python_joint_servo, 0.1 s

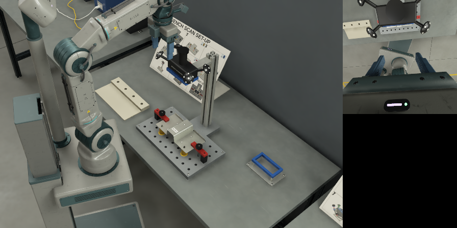R joints -29 -11 -10 88 -2 102 -3, 349 82 565, 0 0 -100, 37 -93 0, 75. Torso joints 526. Base. Camera 4 -1141 1504, 21 68 -70, 96 -28 2
arm.servo_j([-0.506, -0.191, -0.177, 1.543, -0.036, 1.788, -0.052])
arm.gripper.move(0.075)
torso.move(0.526)
base.move(0.000, 0.000, 0.000)

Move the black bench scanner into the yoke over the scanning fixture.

finish()
